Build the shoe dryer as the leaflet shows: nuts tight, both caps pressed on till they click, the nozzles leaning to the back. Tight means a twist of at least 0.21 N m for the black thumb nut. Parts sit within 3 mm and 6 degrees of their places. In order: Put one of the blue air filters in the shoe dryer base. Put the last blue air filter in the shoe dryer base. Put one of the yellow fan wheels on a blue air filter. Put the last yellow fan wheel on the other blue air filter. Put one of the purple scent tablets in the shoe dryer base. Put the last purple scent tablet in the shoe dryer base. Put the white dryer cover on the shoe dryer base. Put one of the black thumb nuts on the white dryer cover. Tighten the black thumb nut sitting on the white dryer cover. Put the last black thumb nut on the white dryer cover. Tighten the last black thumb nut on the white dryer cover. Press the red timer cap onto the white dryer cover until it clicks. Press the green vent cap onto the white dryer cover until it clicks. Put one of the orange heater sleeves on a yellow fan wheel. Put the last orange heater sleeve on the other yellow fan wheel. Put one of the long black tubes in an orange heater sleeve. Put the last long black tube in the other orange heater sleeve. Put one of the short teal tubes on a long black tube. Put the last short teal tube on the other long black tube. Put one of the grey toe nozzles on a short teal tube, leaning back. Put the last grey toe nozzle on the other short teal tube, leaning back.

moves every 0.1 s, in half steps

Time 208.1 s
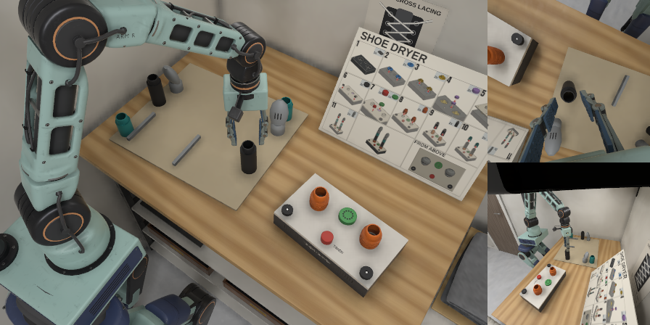C554 R498703416500600499400500501055e439587371

R502542501
R500558500
R500562500
R500554500
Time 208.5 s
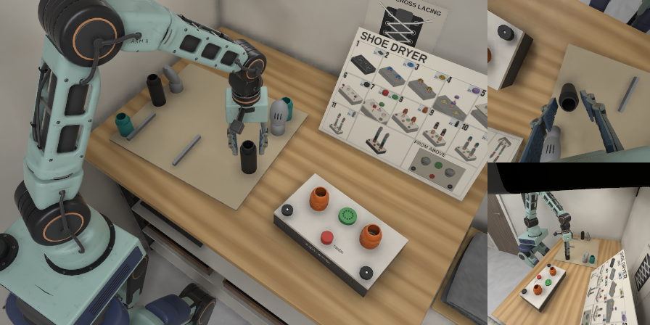C554 R498715417500600498400500501055e444590374

R500542500
R500526500
R500514500
hold
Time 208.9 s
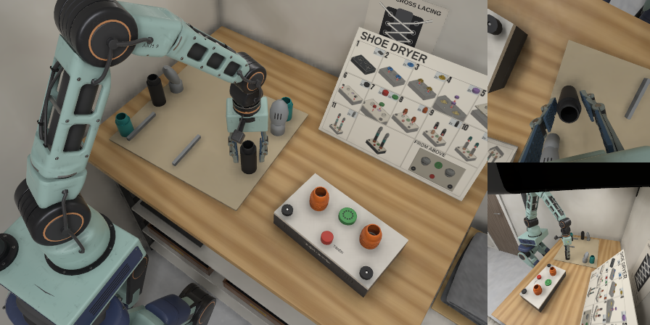C554 R498722417500600498400500501055e447593377

R500500500
R500500500500500500475
hold
hold
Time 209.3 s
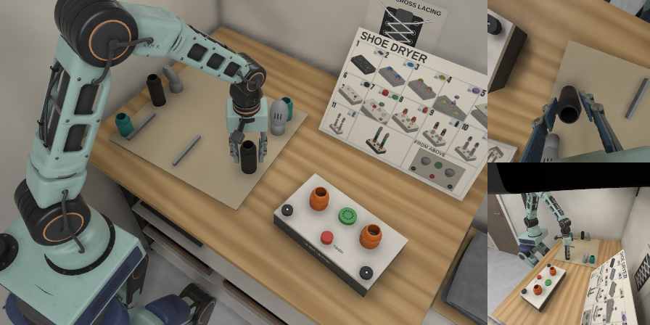C554 R498722416500600498400500501046e447593377

hold
hold
hold
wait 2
R500484500
